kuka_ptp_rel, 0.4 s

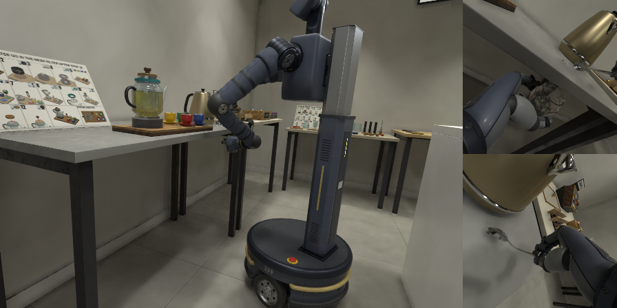R joints 87 0 -107 84 53 -106 104, 542 -14 868, -3 -37 -93, 90 -41 13, 0, tips 13 42 124, 23 52 124, 5 54 125, -10 43 56, -22 42 51. L joints 35 39 -109 104 123 78 19, 426 94 721, 67 -70 -26, -72 -69 0, 56, tips 15 -11 125, 24 -82 125, 7 -83 126, -10 -43 56, -22 -41 51. Torso joints 652. Base. Camera -559 1161 931, 67 -72 -19, -72 -69 7

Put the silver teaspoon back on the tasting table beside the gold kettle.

R: PTP_REL {A1 -0.77, A2 -1.36, A3 0.55, A4 2.73, A5 -0.64, A6 -1.48, A7 2.94}
L: GRIP(41.1)
